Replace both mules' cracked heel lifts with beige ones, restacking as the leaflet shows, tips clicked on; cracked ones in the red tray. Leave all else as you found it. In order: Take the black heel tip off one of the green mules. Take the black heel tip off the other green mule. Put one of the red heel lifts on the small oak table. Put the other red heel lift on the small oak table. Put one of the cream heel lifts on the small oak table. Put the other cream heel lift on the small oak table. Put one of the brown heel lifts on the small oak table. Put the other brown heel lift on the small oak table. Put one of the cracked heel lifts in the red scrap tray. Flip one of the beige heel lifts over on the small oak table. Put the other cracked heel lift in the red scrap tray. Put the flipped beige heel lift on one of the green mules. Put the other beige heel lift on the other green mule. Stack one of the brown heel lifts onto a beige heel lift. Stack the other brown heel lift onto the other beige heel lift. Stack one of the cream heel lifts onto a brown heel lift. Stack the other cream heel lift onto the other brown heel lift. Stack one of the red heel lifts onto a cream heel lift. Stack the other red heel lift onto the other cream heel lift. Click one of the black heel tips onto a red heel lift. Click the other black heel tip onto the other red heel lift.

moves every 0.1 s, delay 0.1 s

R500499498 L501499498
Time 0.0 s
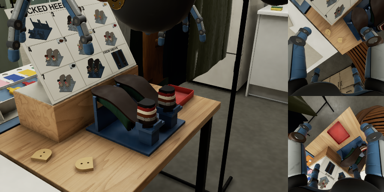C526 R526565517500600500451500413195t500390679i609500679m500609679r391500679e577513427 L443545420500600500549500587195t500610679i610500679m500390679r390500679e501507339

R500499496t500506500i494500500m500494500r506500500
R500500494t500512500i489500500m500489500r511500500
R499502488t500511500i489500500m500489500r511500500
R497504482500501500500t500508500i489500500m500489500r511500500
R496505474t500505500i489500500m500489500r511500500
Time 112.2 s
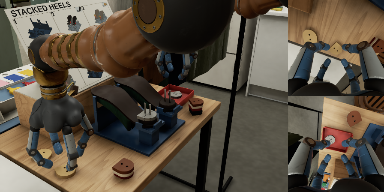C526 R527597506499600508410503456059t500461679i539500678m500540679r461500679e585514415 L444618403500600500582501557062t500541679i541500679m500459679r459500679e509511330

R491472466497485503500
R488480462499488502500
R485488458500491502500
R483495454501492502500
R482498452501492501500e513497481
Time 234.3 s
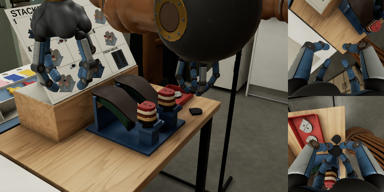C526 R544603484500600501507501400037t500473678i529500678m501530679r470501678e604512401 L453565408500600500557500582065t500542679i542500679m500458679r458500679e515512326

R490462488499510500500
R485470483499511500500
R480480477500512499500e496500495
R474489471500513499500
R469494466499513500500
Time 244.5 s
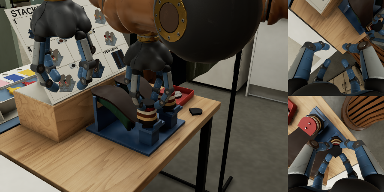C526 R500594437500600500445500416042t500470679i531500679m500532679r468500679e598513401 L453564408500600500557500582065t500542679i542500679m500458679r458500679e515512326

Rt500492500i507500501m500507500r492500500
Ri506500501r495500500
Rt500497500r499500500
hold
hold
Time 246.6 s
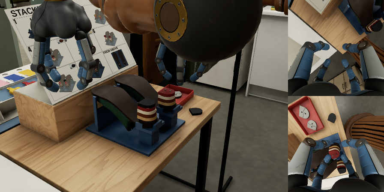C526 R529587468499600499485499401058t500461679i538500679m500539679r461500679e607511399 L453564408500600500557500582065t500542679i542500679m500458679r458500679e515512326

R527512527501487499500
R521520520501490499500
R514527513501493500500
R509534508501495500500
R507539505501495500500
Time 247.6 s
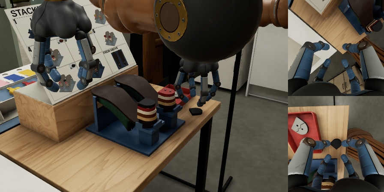C526 R545617485500600499516499401058t500461679i538500679m500539679r461500679e602513405 L453564408500600500557500582065t500542679i542500679m500458679r458500679e515512326

R501513500
R500510499
R500508499
R500506499
R500504499
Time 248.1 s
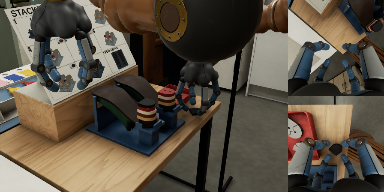C526 R546625486500600500517500402058t500461679i538500679m500539679r461500679e600513407 L453564408500600500557500582065t500542679i542500679m500458679r458500679e515512326

R501503498
R501502498
hold
R500500499
Ri501500500
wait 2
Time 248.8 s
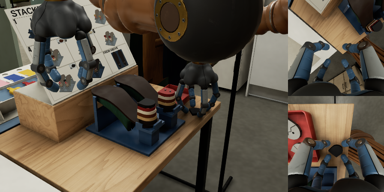C526 R546627486500600500517500402058t500461679i539500679m500539679r461500679e599513408 L453564408500600500557500582065t500542679i542500679m500458679r458500679e515512326

Rt500505500i496500500m500496500r504500500
Ri495500500m500495500
Rt500505500i495500500r504500500
Rt500505500i495500500m500495500r504500500
Rt500505500i495500500m500495500r504500500
Rt500505500i495500500m500495500r504500500
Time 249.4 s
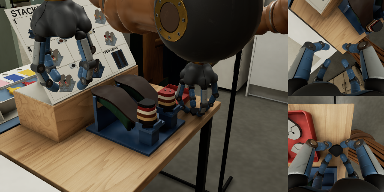C526 R545627486500600500517500402045t500468679i533500679m500534679r467500679e599513408 L453564408500600500557500582065t500542679i542500679m500458679r458500679e515512326

Rt500505500i495500500m500495500r505500500
Rt500505500i499500500m499500500r505500500
Rt500502499i497500499m500498499r502500499
Rt500505497i492500496m500492496r506500496
Rt500507496i487500494m500486494r511500494
Rt500509495i486500493m500485493r513500494
Ri487500494m500486494r512500495
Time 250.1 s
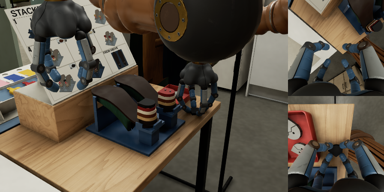C526 R546627486500600501517500402037t500473678i528500678m500530678r471500678e599513407 L453564408500600500557500582065t500542679i542500679m500458679r458500679e515512326

Rt500508496
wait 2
Rt500507497i489501495m500489495r510500496
Rt500506498i491501497m500491497r508500497
Rt500505498i493501497m500492497r507500497
Rt500504498m500493498r506500498
R500498498i494500497m500494497r505500498
R500496498t500503499i495500498m500494498
R501495499r504500498
R501495499m500495498
Ri496501498
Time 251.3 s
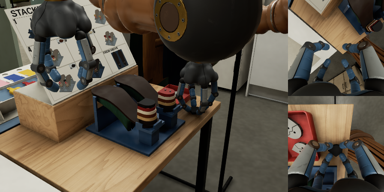C526 R546626486500600500517500402038t500472679i529500679m500530679r470500678e600513407 L453564408500600500557500582065t500542679i542500679m500458679r458500679e515512326

R500498499
Rr504500499
Ri497500499
Ri498499500m500499500
Rt500503501i500499502m500499502r501500502
Ri500500502
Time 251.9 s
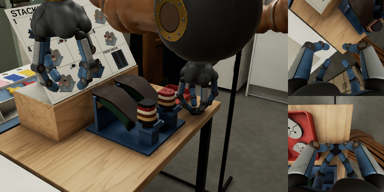C526 R546625486500600500517500402030t500476678i525500677m500526677r474500677e600513407 L453564408500600500557500582065t500542679i542500679m500458679r458500679e515512326

Rt500503501i498500502m500498502r503500501
Rt500504500i496500500m500497501r505500500
Rt500505500i495500500m500496501r502500500
Rt500505500i494500500m500495500r500500499
R501501500500499500500t500500499i499500500m500494500
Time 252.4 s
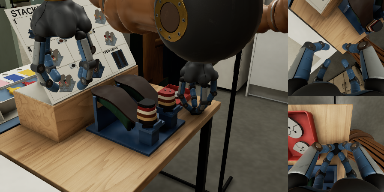C526 R545625486500600500517500402022t500481679i523500679m500523679r475500680e600513407 L453564408500600500557500582065t500542679i542500679m500458679r458500679e515512326

Rt500499499m500494499
Ri500499498m500495500
Rm500495500
Rm500496500
R500501499m500495500
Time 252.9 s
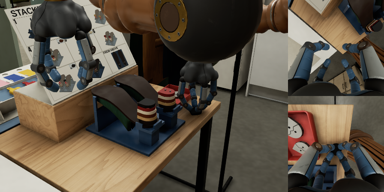C526 R546625486500600500518500402014t500481679i523500679m500515679r475500678e600513407 L453564408500600500557500582065t500542679i542500679m500458679r458500679e515512326

Rm500495500
Rm500495500
Rm500495500
R500499499t500502499i496500498m500497498r504500499
Ri495500498
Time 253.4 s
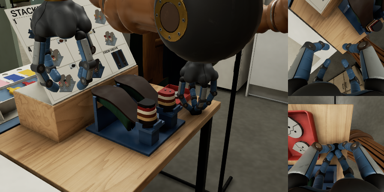C526 R545625486500600500518500402007t500481678i523500679m500507679r475500678e600513407 L453564408500600500557500582065t500542679i542500679m500458679r458500679e515512326

R501500499t500503499m500499498r504500498
hold
hold
hold
hold
R500499499
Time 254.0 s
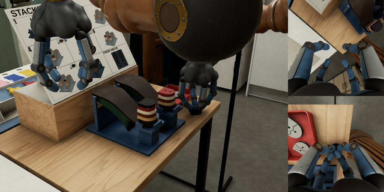C526 R546625486500600500518500402001t500484677i518500677m500505676r480500676e600513407 L453564408500600500557500582065t500542679i542500679m500458679r458500679e515512326

Rt500501502i500500502m500501503r499500503
Rt500502502i499500502r500500503
Rt500503501i498500502r502500502
Rt500505500i495500500r505500500
Rt500502501i499500501m500503501r502500500
Rt500480508i524500508m500516506r474500508
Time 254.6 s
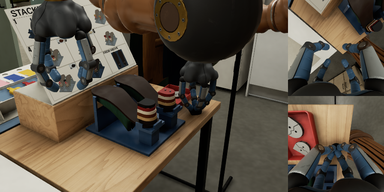C526 R545625486500600500518500402000t500487679i517500679m500506679r481500679e600513407 L453564408500600500557500582065t500542679i542500679m500458679r458500679e515512326

Rt500447510i577500506m500560510r425500507
Rt500425505i606500493m500589503r392500489
Rt500435495i593500479m500590497r408500476
Rt500460492i556500474r446500475
Rt500476493i529500480m500526492r474500483
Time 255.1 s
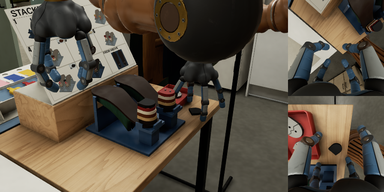C526 R546625486500600500518500402148t500416687i615500679m500583687r383500677e600513407 L453565408500600500557500582065t500542679i542500679m500458679r458500679e515512326

Rt500485495m500510496r486500489
Rt500493497i510500492
Rt500497498i505500496
Rt500500499
Rt500509500m500496500
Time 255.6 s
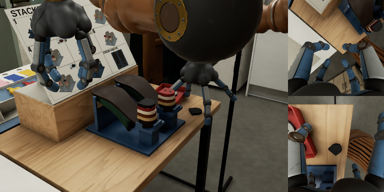C526 R546625486500600500518500402195t500391679i646500658m500609679r355500658e600513407 L453564408500600500557500582065t500542679i542500679m500458679r458500679e515512326

Rt500514500m500490500
Rm500488500
Rt500507500m500489500
Rt500504500m500489500
Rt500504500m500489500
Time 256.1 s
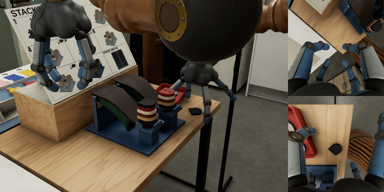C526 R545625486500600500518500402171t500406679i646500657m500596679r354500658e600513407 L453564408500600500557500582065t500542679i542500679m500458679r458500679e515512326

Rt500505500m500489500
Rt500507500m500489500
Rt500508500m500489500
Rt500508500m500489500
Rt500507500m500488500
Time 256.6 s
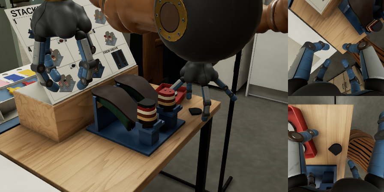C526 R545625486500600500518500402144t500415679i646500657m500579679r354500658e600513407 L453564408500600500557500582065t500542679i542500679m500458679r458500679e515512326

Rt500507500m500488500
Rt500508500m500488500
Rt500508500m500488500
Rt500509500m500488500
Rt500511500m500488500
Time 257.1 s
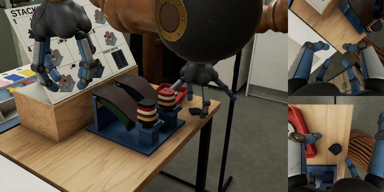C526 R546625486500600500518500402114t500427679i646500657m500561679r354500658e600513407 L453564408500600500557500582065t500542679i542500679m500458679r458500679e515512326

Rt500512500m500487499
Rt500512500m500487494
Rt500512500m500488490
Rt500512500m500494493
Rt500512495m500496493
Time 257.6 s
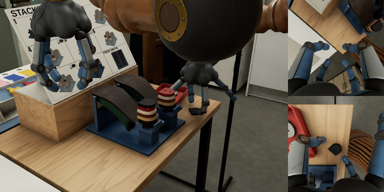C526 R545625486500600500518500402076t500446679i646500657m500541673r354500658e600513407 L453564408500600500557500582065t500542679i542500679m500458679r458500679e515512326

Rt500512490m500497496
Rt500508493
Rt500501502i496500504m500495497r504500503
Rt500501498i500501500m500500499r499500500
Rt500503496m500499499r499500499
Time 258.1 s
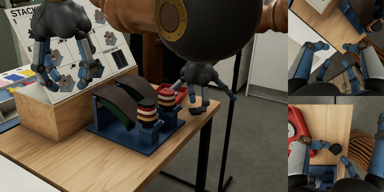C526 R545625486500600500518500402055t500461672i646500658m500536666r355500658e600513407 L453564408500600500557500582065t500542679i542500679m500458679r458500679e515512326

Rt500504496i498500502m500498500r503500503
Rt500501497i502500498m500501501r499500499
Rt500500499i504500496
Rt500499499
Rt500500499i504500496r499500499
Ri505500496
